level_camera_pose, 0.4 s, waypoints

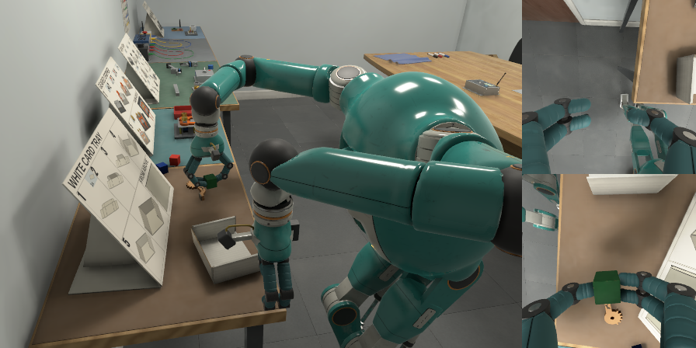R -132 550 974, 1 100 0, -90 0 -44, 24, tips 0 -23 129, 12 18 131, -12 18 131. L 23 488 509, 0 100 0, -19 0 98, 45, tips 0 31 129, 12 -30 131, -12 -30 131. Base. Camera 629, 1 47 88, 100 -2 0
R467637494501600500410500456024t500500500i500500500m500500500 L506622377500600500481500598045t500500500i500500500m500500500 B500500500

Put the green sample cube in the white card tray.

R480638460501600499409500458010t500508497i500493497m500493497 L506622377500600500481500598044i500500501m500499500
